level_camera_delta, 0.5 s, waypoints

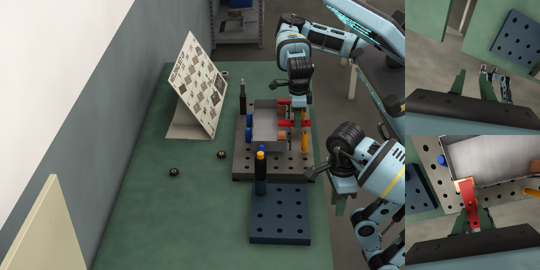R 252 1000 1423, 1 100 0, 11 0 99, 23. L 278 929 935, -1 100 0, -6 0 100, 31. Base. Camera 1165, -4 59 81, 100 7 0

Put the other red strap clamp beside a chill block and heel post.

R499505500500500500491 L500500500
